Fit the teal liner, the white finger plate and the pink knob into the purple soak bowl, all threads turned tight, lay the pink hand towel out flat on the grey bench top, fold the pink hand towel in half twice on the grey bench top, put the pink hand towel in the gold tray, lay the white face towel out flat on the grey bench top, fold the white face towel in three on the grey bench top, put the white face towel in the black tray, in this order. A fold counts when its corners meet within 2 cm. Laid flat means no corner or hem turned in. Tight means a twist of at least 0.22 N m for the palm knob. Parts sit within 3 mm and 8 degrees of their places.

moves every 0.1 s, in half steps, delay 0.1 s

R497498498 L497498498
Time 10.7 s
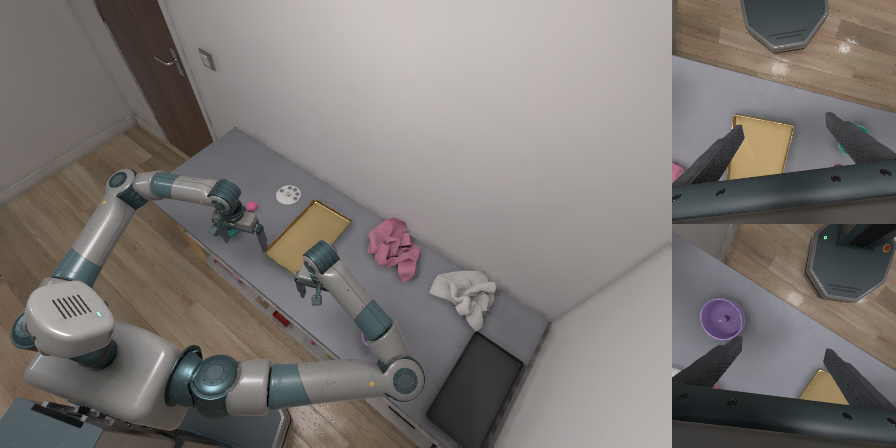C555 R488759358500600500404500529128e534728297 L421759409500600500404500529128e339707428

B501499496
B504498487
B507496475
B510494462
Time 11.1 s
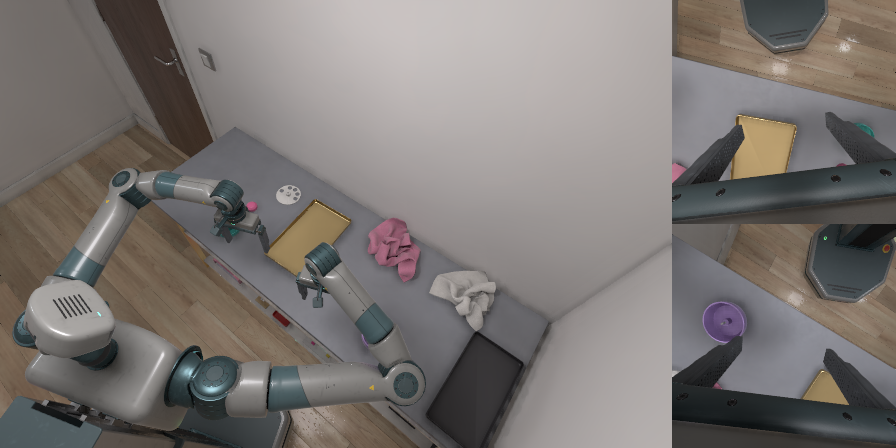C555 R491758354500600500405500532128e536728292 L426759408500600500405500532128e346707430

B514491450
B517489440
B519488432
B519487426
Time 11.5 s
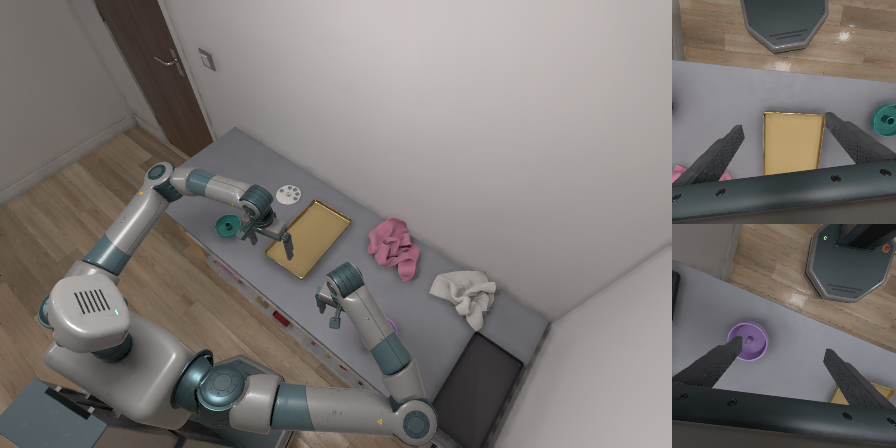C555 R507759337500600500412500548128e540728268 L451759401500600500412500548128e376707436

B520486422
B521485421
B521486423
B520487426
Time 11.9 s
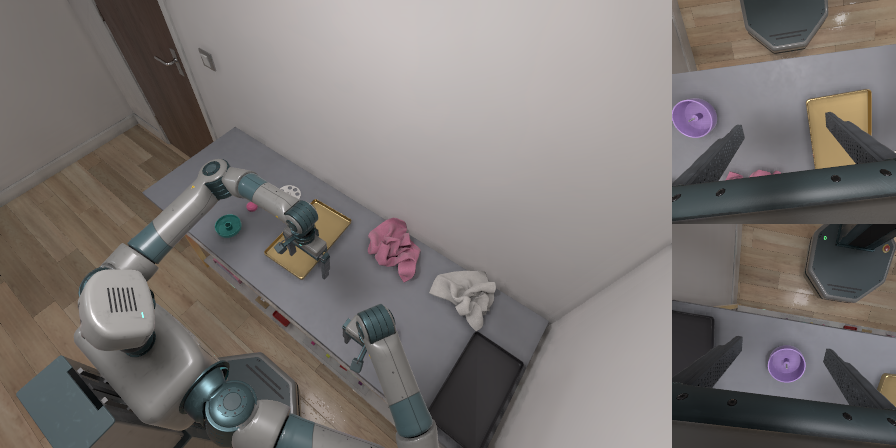C555 R522759310500600500425500566128e538728236 L482759385500600500425500566128e417707436

B518488432
B516489440
B514491450
B511493460
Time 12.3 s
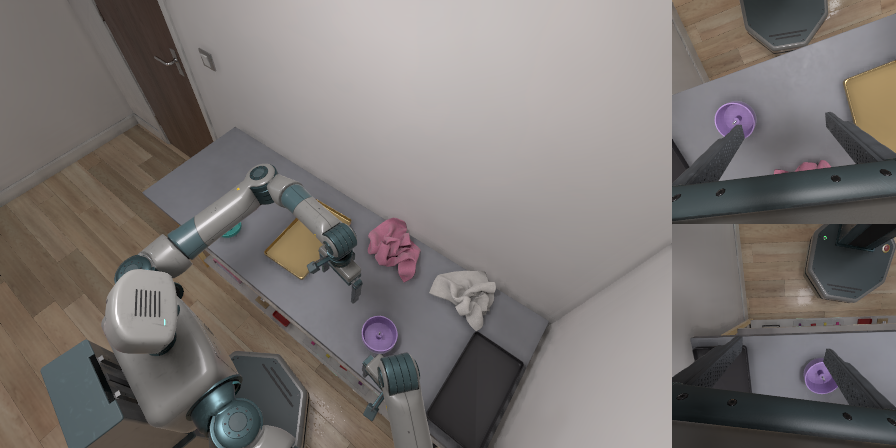C555 R530759286500600500438500579128e532728211 L504759367499600500438500579128e448707430

B507496473
B503498487
hold
hold
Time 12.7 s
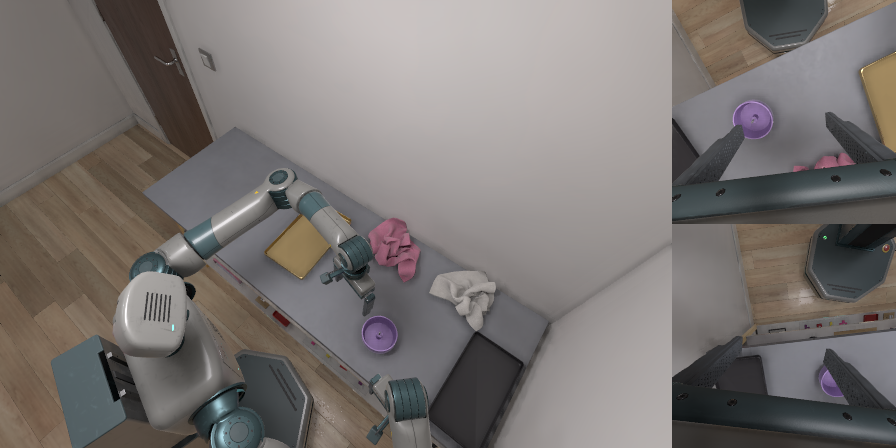C555 R531759280500600500442500582128e530728204 L509759362500600500442500582128e457707427

hold
hold
R498506506501506506500e499496497 L483504515500498500500e486488517
R496514512504512512500 L461510531500496500493e467480538
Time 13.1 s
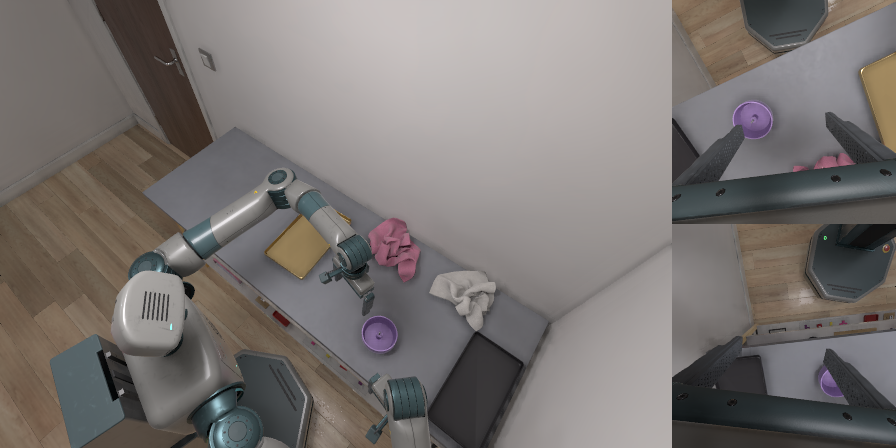C555 R531759280499600500443499582128e530728204 L508759362499600500442500582128e456706428

R496522524506522519500e496492492 L434514554500492500500
R496528531508528523500e496494492 L414520564500490500496e432502574
R499530533509532526500 L405522573500490500500
R500532534509532526500 L404522575500490500496
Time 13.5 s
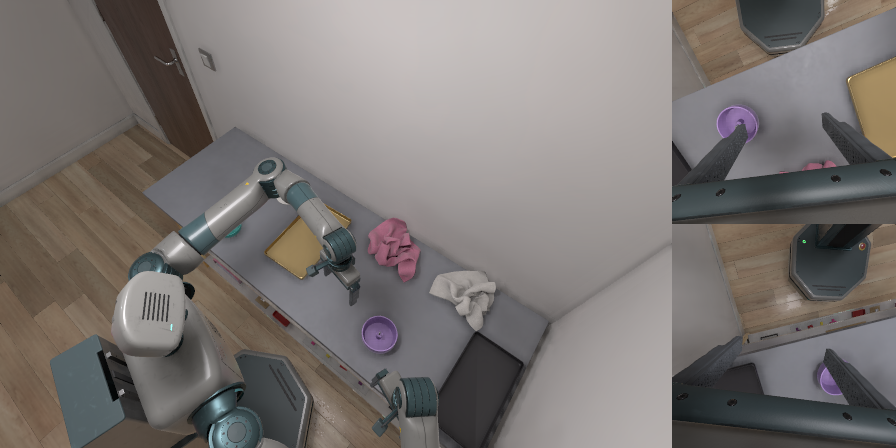C555 R531764285486599505457489589128e529727203 L496763373500600500438500578117e445705440

R499534533508532527500 L404524575499490502500
R499534533509532528500 L403524574499488502495
R499534533509532528500 L403524576499488502500
R499534533509534528500 L405524578501490503496e397518565
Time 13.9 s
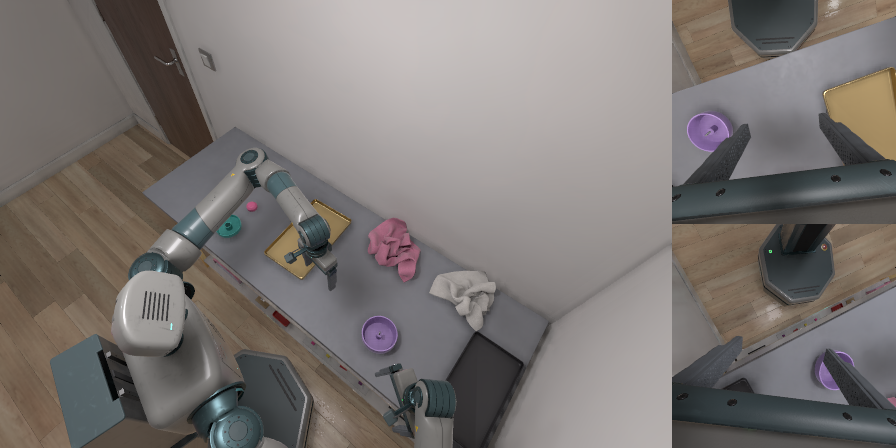C555 R531770291471595515478478595128e528730202 L479767386501600500433501574108e428709453

R500532534509534526500 L405524578501490503500
R500532534509534526500 L403524576501490503496
R502532536509532526500 L404526579500488500500
R501530537509532528500 L407526582500488500495
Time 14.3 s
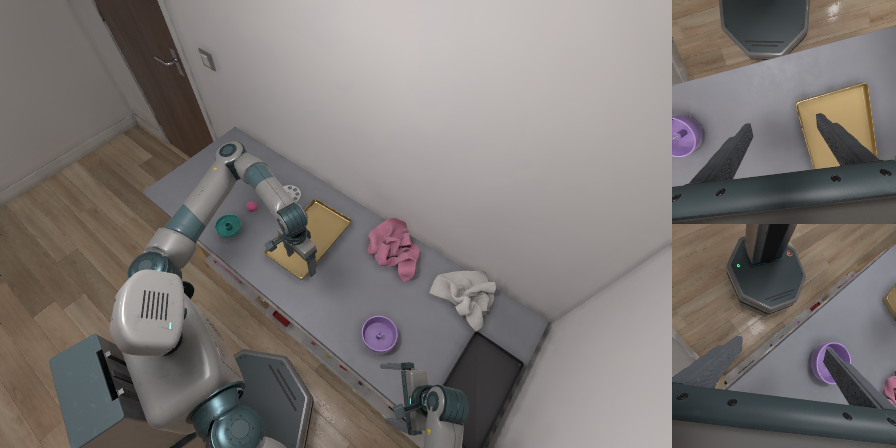C555 R531776297460588526502472596128e527732201 L463772399500600500428500570100e408713463

R503530538509532528500 L407528582502490501500
R504530537509532528500 L406528579501490503496e367518527
R504532537509532526500e497520498 L406526576502490501500
R503532534509532526500 L404524575500488500496
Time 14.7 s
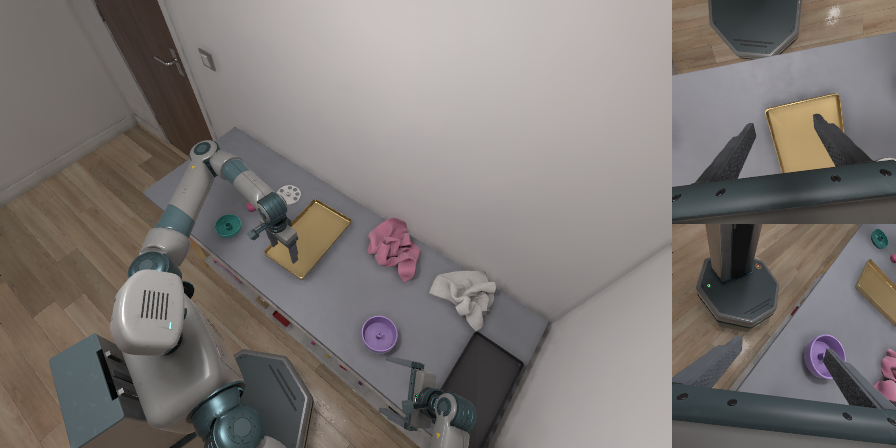C555 R532782303451578540525469592128e526736201 L447777414500600500424500565091e383716469

R504530537509534526500 L404522575500488500500
R504530537509534528500 L404522575500488500495
R507530536509534528500 L404522575502490501500
R508530535509532528500 L404522575502490501496
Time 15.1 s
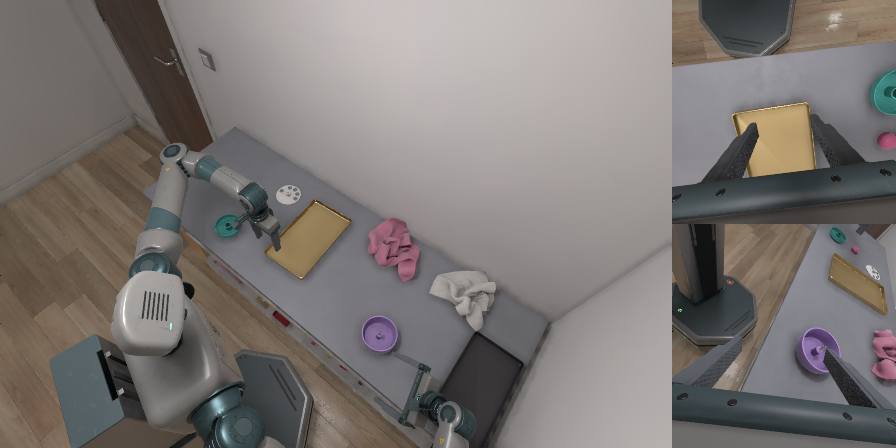C555 R533788310448567554548471583128e525739200 L431781427501600499420501559082e357720469

R508530535509532528500 L406524576502490501500
R507530536509532528500 L407526574502488501496
R508530537508534527500 L405528573502488501500
R509532536508534527500 L407526572500488500496
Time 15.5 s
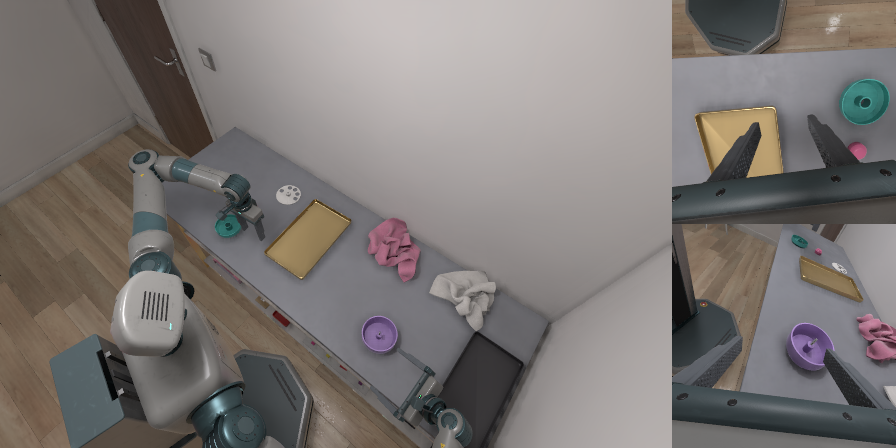C555 R535793316450554567568477570128e524744200 L415786440500600500416500554074e332722462

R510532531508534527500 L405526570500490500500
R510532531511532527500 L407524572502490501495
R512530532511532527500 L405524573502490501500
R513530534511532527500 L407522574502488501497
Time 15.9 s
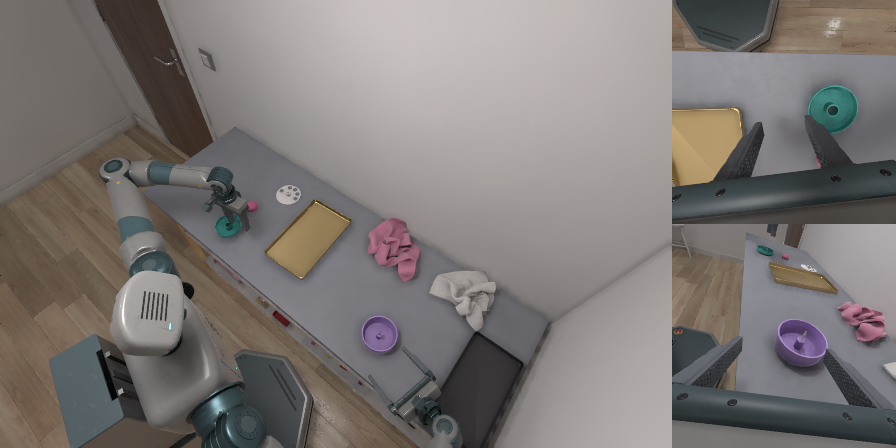C555 R537799322456542579583487554128e522749200 L398790453500600499413501549065e313721452

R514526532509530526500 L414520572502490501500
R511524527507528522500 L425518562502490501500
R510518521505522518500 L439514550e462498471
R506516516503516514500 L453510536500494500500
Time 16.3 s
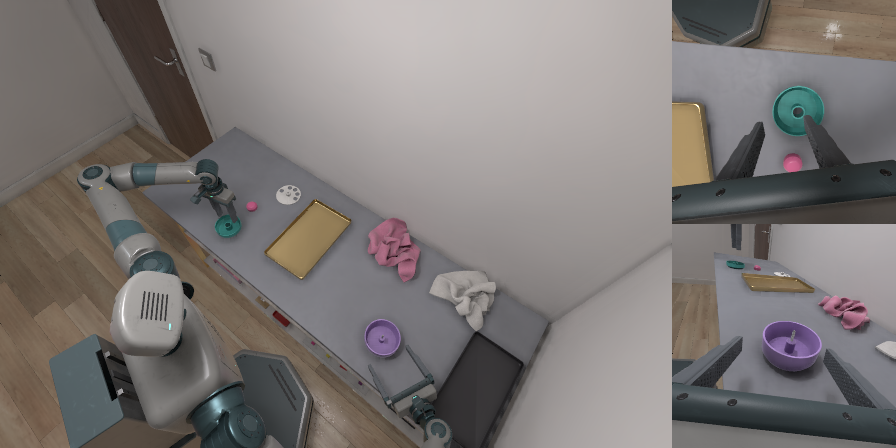C555 R539803328465533587592497538128e521754200 L385794464500600499410500543062e303719444

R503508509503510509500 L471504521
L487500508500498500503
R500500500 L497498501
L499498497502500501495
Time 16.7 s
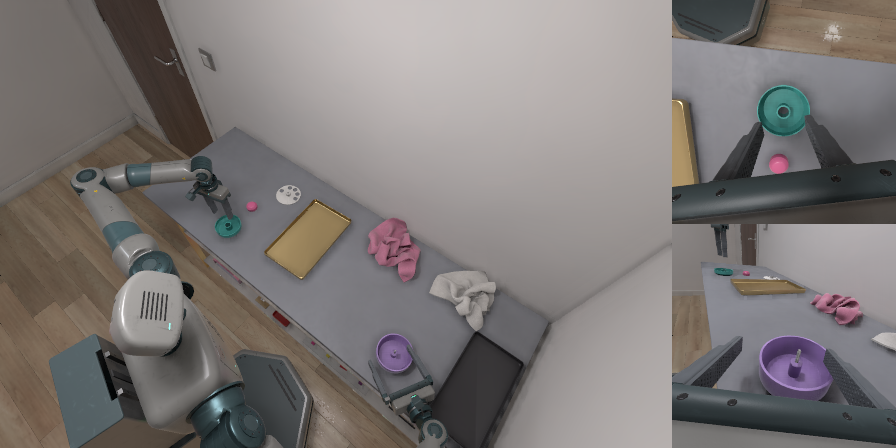C555 R540805329467530589594501534128e520755200 L381795467500600499409501542065e300719442

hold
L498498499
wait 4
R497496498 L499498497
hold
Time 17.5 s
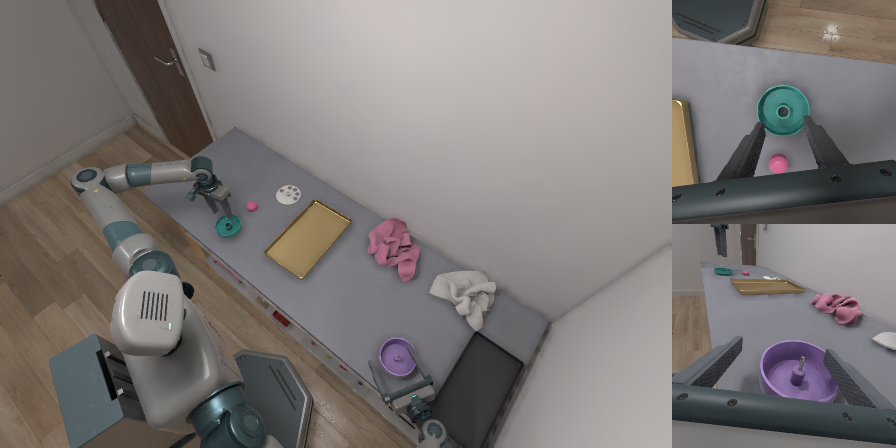C555 R540805329467530589594501534128e520755200 L381795467500600500409500542060e300719442

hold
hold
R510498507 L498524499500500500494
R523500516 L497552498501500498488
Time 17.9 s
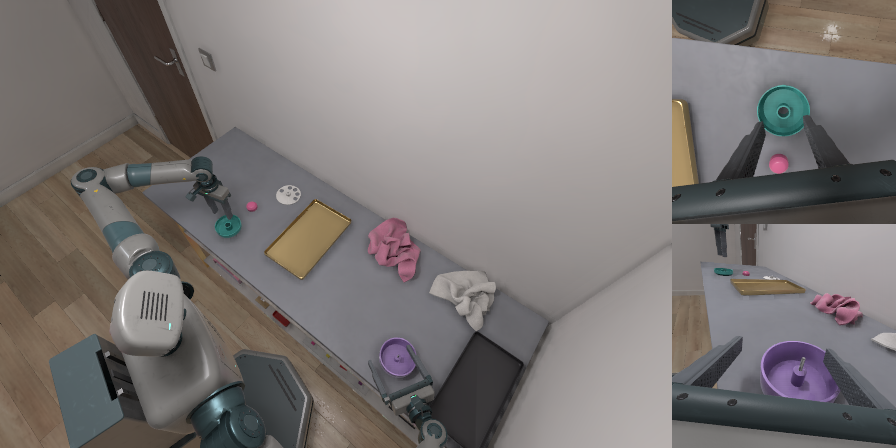C555 R540804329467530589594501534128e520755200 L381795467500600500409500542053e301719442

R533500523499500497500 L497572498
R534500521 L497572498
R524498514 L498548496
L498524496
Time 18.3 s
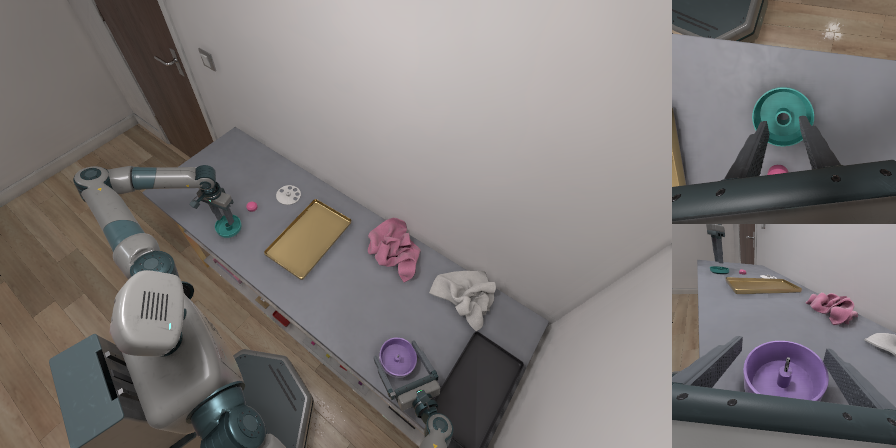C555 R545805333467531589594500534128e523758205 L381808467500600500409500542048e302719443

R502498501
hold
hold
R498510499 L498510499
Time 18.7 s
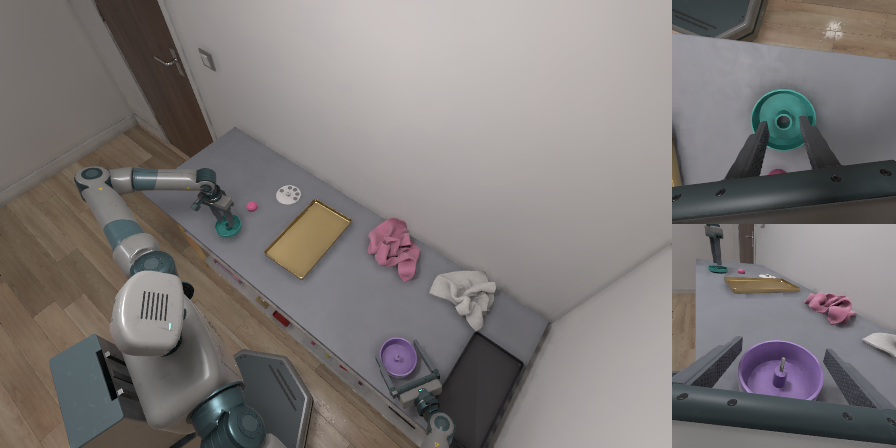C555 R546805333467531589594500534128e523758205 L381808466500600500409500542048e302719443

R500520500 L499522502
R501530498 L499532502
R501530498 L501534503
R501532498 L500534500
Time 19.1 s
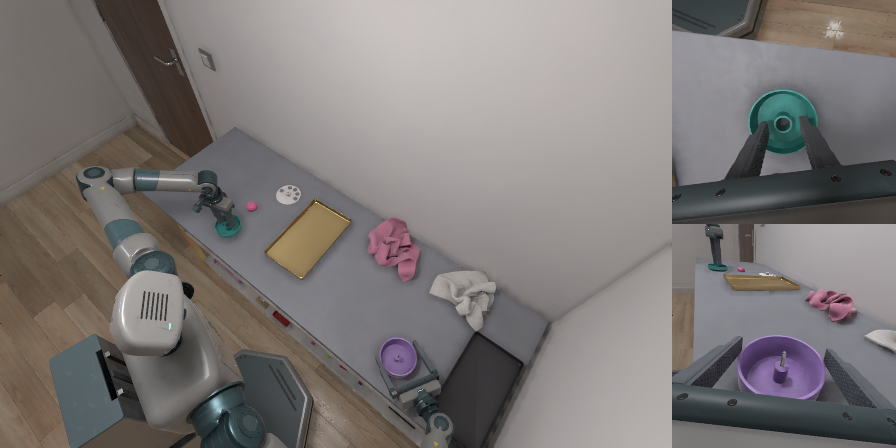C555 R546809333467531589594500534128e522761207 L381813467500600500409500542048e303719444

R498530499 L500530500
R498522499 L498520499
hold
hold
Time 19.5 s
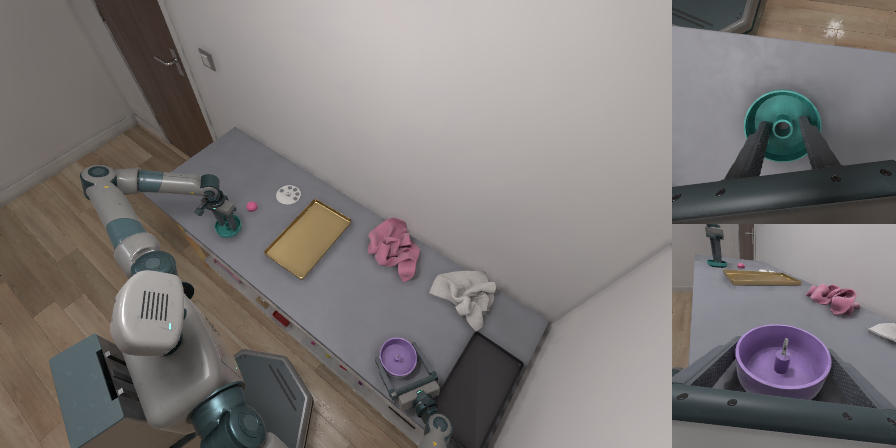C555 R546813333467531589594500534128e522763208 L381818467500600500409500542048e304720445

hold
R498498499500500500484 L498498499500500500470
hold
hold
hold
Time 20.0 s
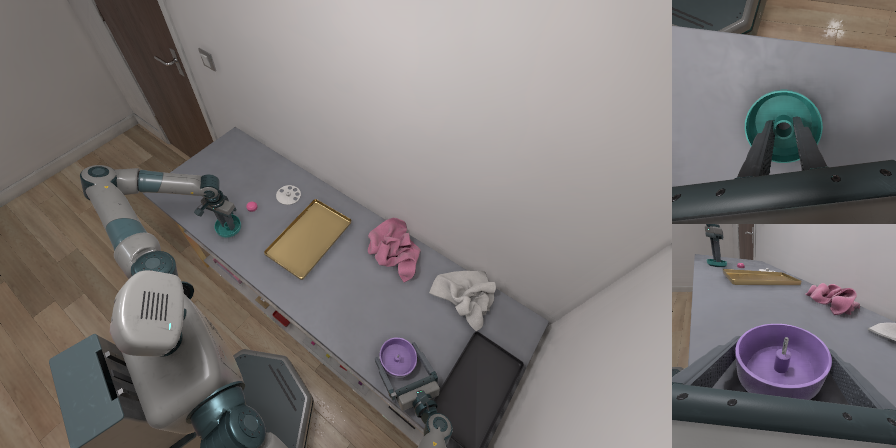C555 R546813333467531589594500534128e522763208 L381818467500600500409500542028e304720445

hold
R499498497
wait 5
R501498496
hold
hold
